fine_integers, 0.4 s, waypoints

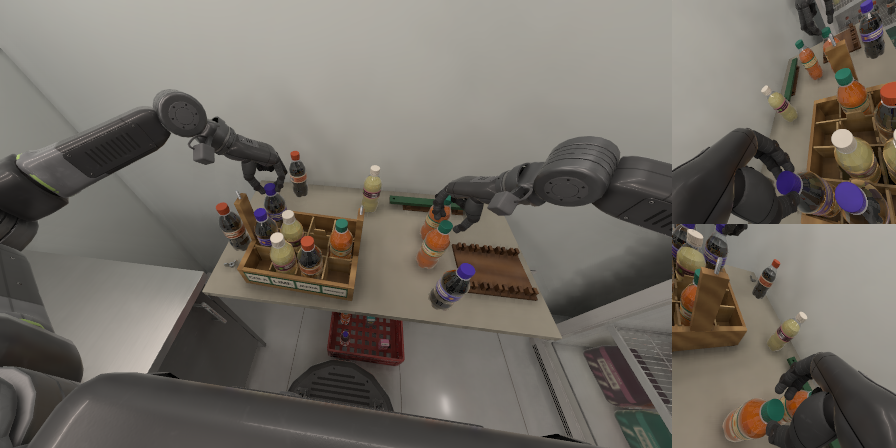R 426 -201 1103, 0 0 -100, 80 60 0, 32, tips 15 23 124, 24 70 126, 6 70 125, -10 40 65, -22 39 59. L 469 225 1117, 1 -1 -100, -53 85 -1, 19, tips 15 -29 124, 24 -64 125, 6 -64 125, -10 -43 56, -22 -42 51. Head 7 50. Camera 68 10 1483, 64 8 -77, 12 -99 0
42573,-20132,110281,-13992,-28128,0,3222,1526,2291,12412,2352,6989,12553,615,7039,12518,-954,3994,6549,-2160,3924,5929,46885,22516,111710,-8633,30096,-137,1939,1526,-2939,12401,2372,-6385,12503,552,-6371,12484,-983,-4306,5613,-2197,-4199,5084,1239,8730

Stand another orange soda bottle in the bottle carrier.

42666,-20138,108725,-14002,-28139,-26,1820,1529,2840,12412,2353,6089,12555,614,6187,12520,-954,3994,6484,-2104,3929,5867,46727,22464,109622,-8625,30079,-162,2028,1516,-2822,12405,2383,-6506,12517,553,-6480,12493,-1004,-4247,5594,-2144,-4157,5077,1237,8728
